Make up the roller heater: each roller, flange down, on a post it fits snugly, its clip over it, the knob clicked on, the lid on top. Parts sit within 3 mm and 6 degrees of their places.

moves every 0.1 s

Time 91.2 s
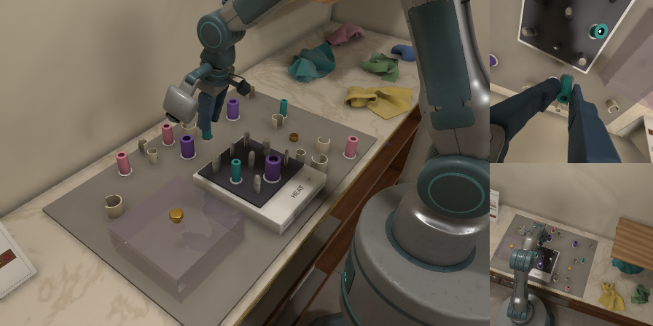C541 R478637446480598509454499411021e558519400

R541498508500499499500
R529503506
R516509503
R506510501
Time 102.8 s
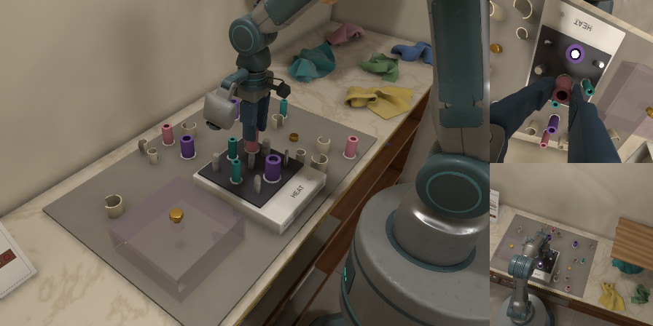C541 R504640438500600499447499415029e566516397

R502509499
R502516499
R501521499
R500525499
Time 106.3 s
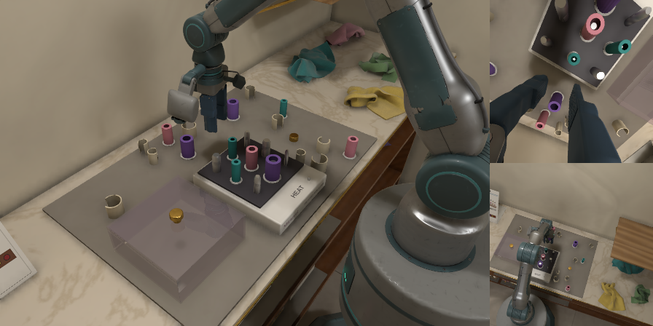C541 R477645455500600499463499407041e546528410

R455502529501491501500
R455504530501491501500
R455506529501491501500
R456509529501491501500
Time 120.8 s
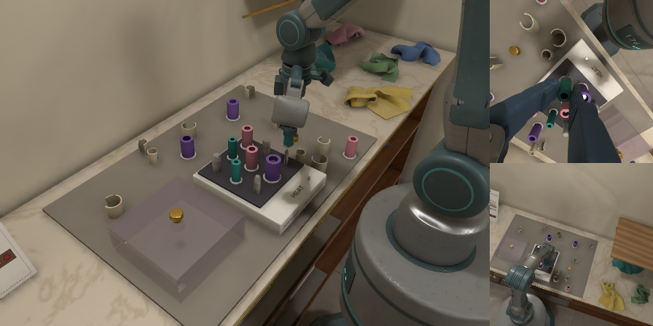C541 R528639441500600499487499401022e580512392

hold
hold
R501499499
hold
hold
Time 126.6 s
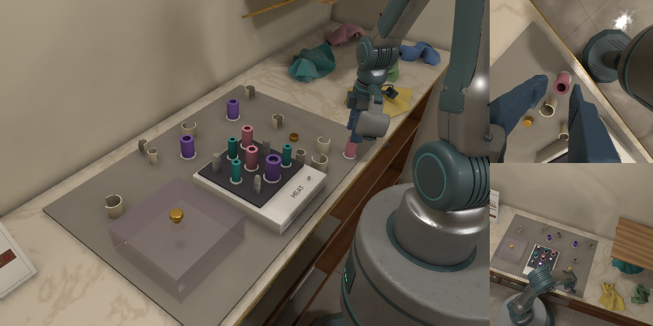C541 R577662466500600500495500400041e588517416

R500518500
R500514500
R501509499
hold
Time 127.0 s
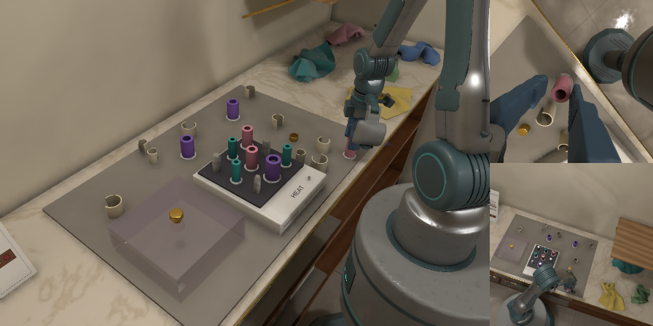C541 R577668466500600500495500400041e586520422

R501500499
hold
hold
R500499499500500500460
R500499500
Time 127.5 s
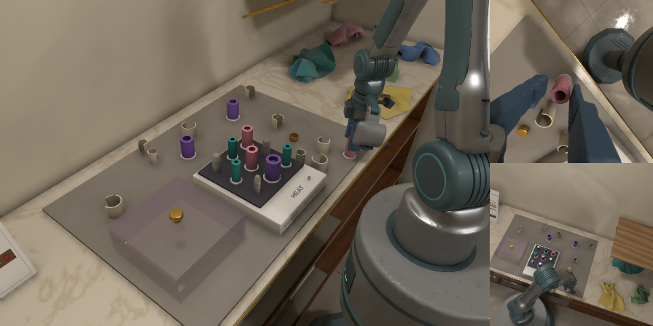C541 R577669466500600500495500400041e586520422

hold
R501499499
hold
hold
R501495499
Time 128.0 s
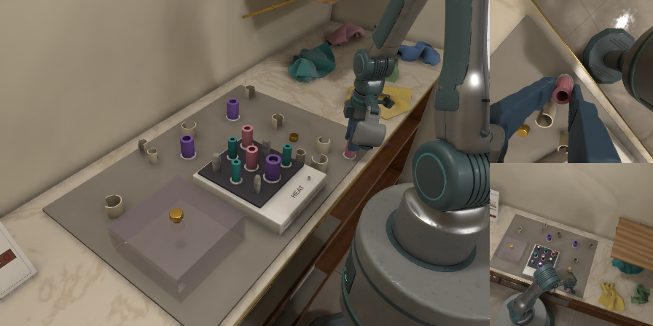C541 R577669466500600500495500400028e586520422

R501487499
R496477495
R487470488500498500500
R476467480
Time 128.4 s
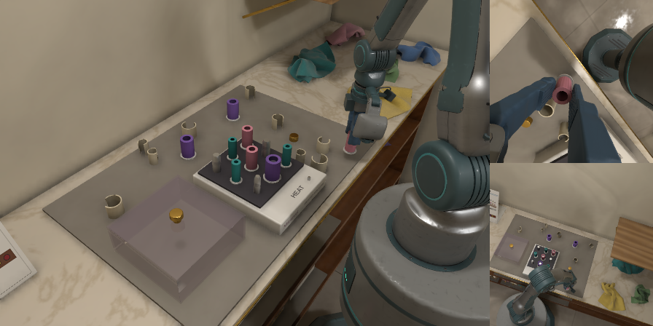C541 R575661464500600500495500400028e587517414

R468468474500497500500
R463471471499497501500
R461474469499496501500
R460476468499496501500
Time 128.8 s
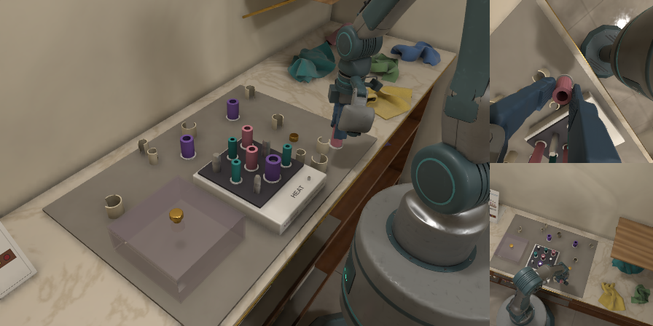C541 R560649454501600500500500400028e586512398

R459478467499496501500
R459480467499497501500
R458481467499497501500
R458482467498496501500
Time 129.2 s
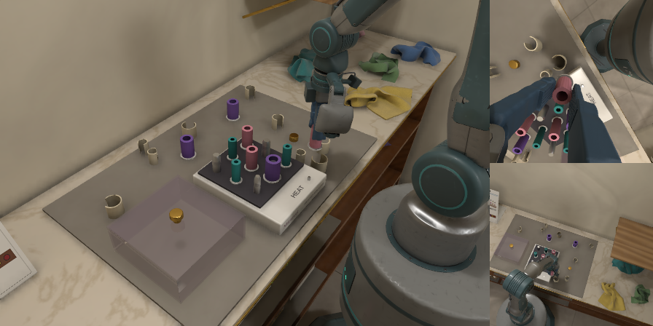C541 R543641441501600501504501400028e586510388

R457484466498496501500
R457486466499496501500
R456487466499497501500
R457490466498497502500
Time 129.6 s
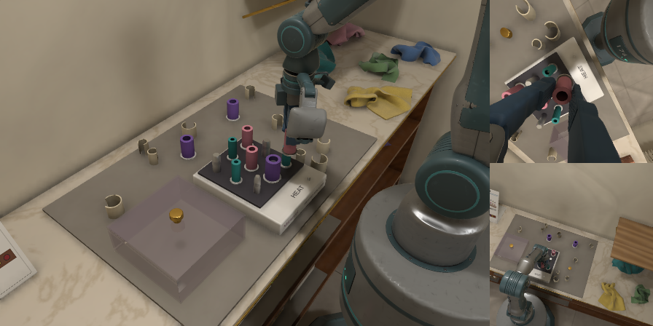C541 R526635428501600500510500400028e585510385

R458495467498497501500
R464502472499497501500
R473510479499498501500
R485514487
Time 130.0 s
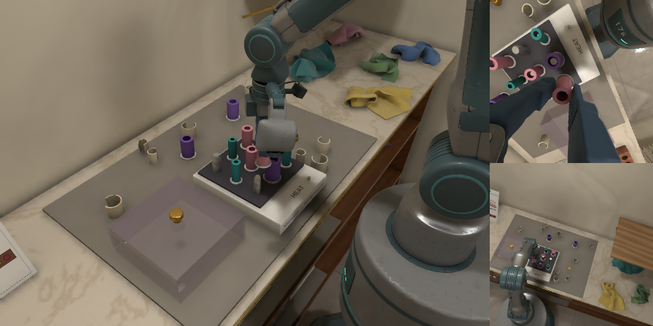C541 R511636417501600499514499401028e577511386

R494514494
R499510498
hold
hold
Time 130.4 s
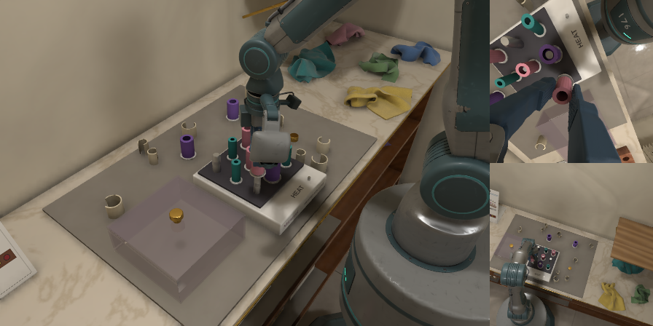C541 R509640415500600499514499401028e574512387

hold
R502504501500500501500
R502510501500500502500
R502517501
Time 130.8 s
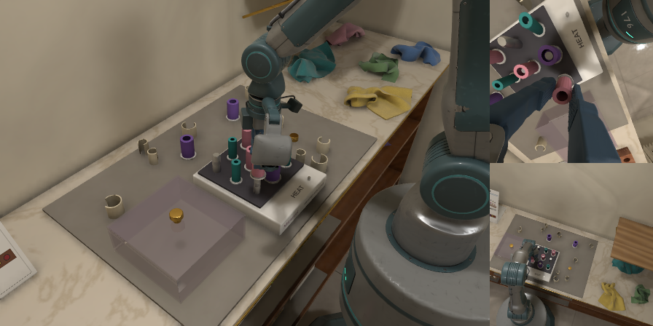C541 R509643416499600498513499401028e573512388

R501520500
R500525499
R501528499
R501523499
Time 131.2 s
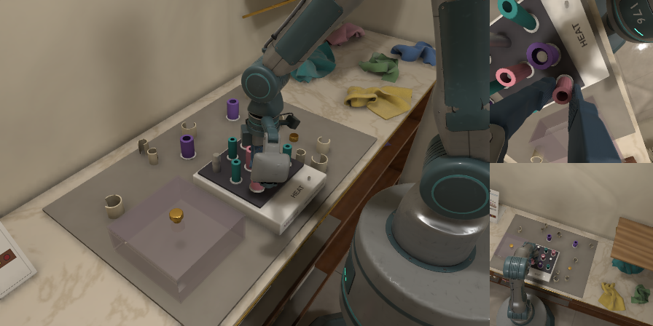C541 R509654416499600498514499401028e566515391

R501513500
R501505500
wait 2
R501499500
hold
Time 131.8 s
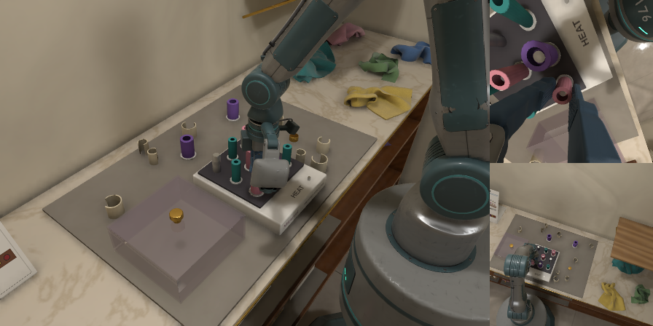C541 R509656416498600499514499401028e563516392

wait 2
R501499500500500500521
R501500499
hold
R501500499
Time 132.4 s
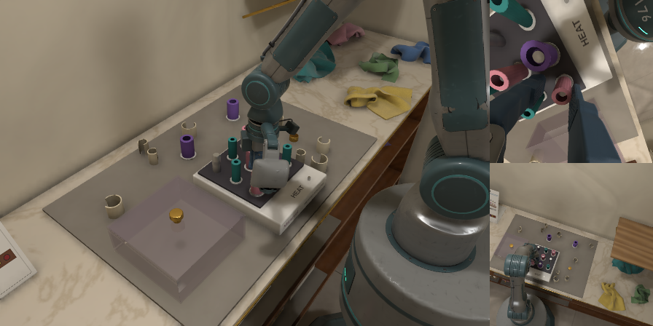C541 R509657416499600498514499401049e563516392

hold
R502492498
R501482498
R497471502
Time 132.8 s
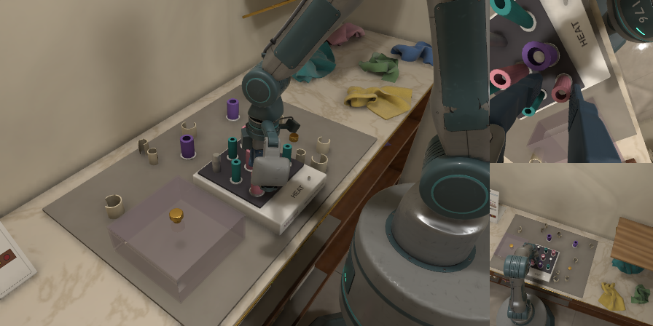C541 R509654415498600499514499401049e565515391

R492466508
R480471520
R469481531
R461493538
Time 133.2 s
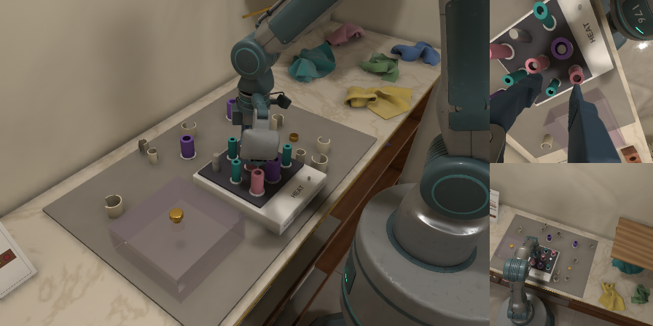C541 R502643422498600498514499401049e566515392

R459502540501500499500
R459507539
R460510539
R460513539501501501500
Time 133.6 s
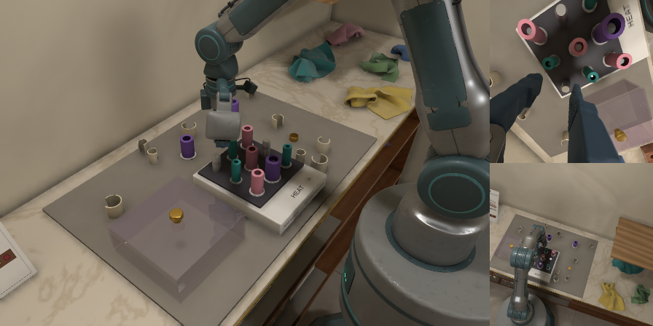C541 R485645439500600498514498401049e552523402

R461515539
R461517538
R462518537502500500500
R466518532
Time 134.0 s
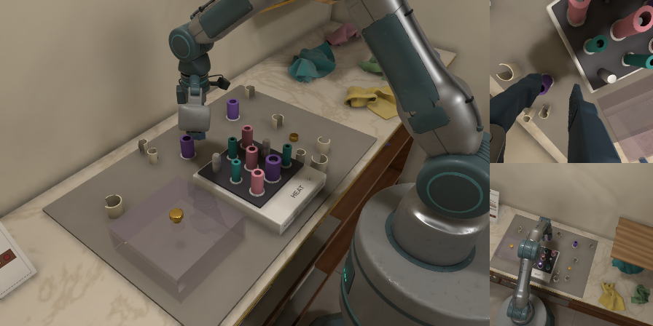C541 R469652455500600499513499401049e537536413

R473517526
R483515516
R493512507
R498507500
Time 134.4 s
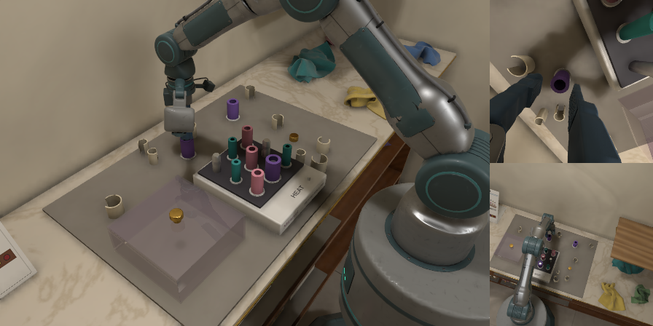C541 R461659463500600499513499401049e530545419

hold
hold
R501499499
hold
R500504499
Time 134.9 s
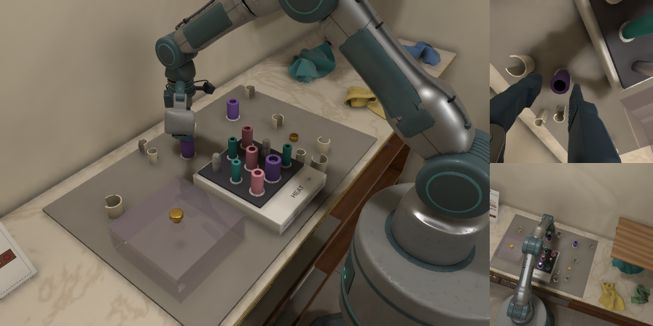C541 R461660463500600500513500401049e530545419

R499510499
R499516499
R500518500
R501516500
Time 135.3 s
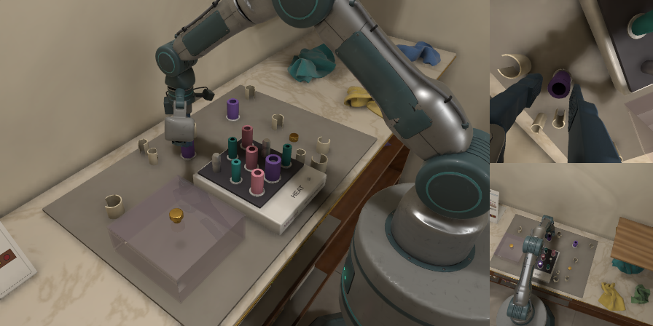C541 R460666463500600500513500401049e528548420

R501511500
R501504499
hold
hold
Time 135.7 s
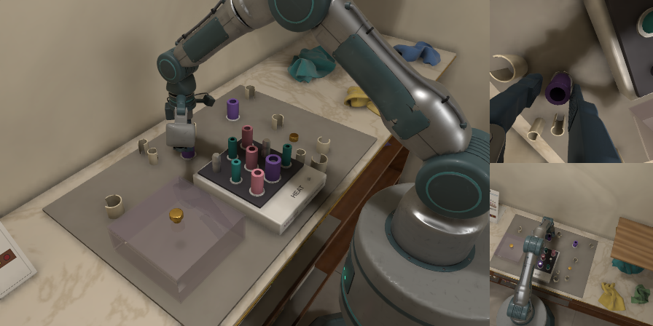C541 R461669463500600500513500401049e527550421

hold
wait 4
R500498499500500500460
R500498499500500500460
R501498500500500500460
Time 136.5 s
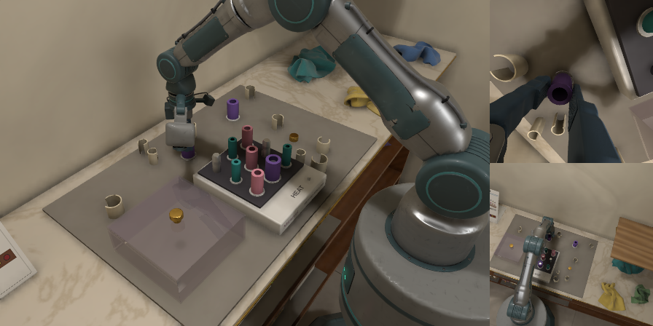C541 R460669463500600500513500401036e527550421

R501499499500500500490
R501496499500500500490
R502488498500500500490
R505477494
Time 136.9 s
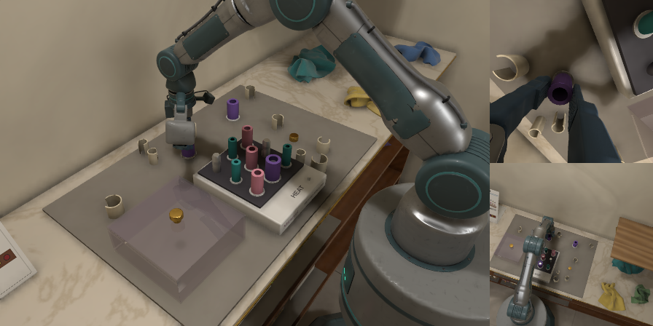C541 R461666463500600500513500401035e528549421

R511464486
R518457477
R523456471
R526460467
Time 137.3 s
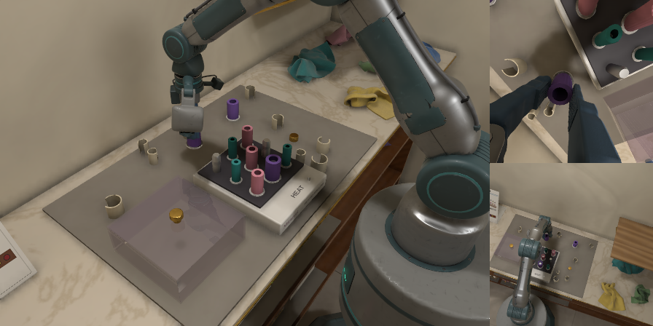C541 R468650454499600500513500401035e537536413

R528464465
R529468464499499499500
R528473464
R526480467
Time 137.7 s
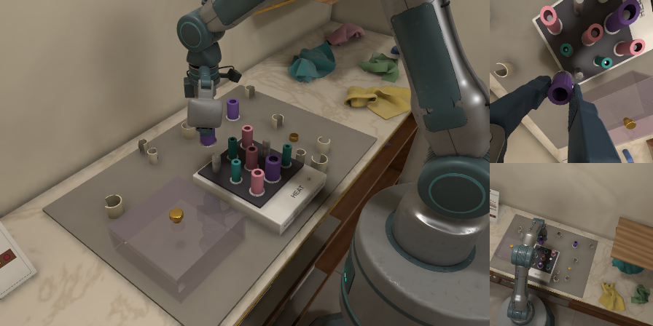C541 R479638440499600500513500401035e549524403

R520491474
R514501483
R507509492
R502509497
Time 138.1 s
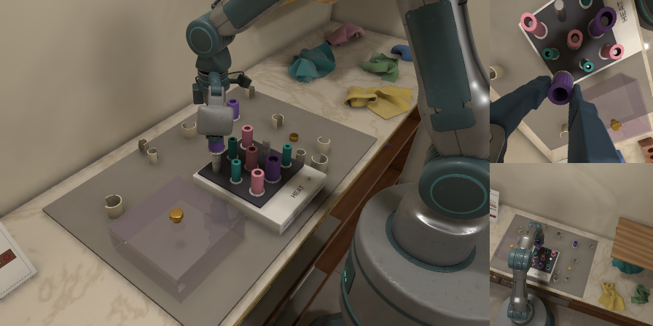C541 R484639434500600500513499401035e554521398

R501505499
hold
hold
hold
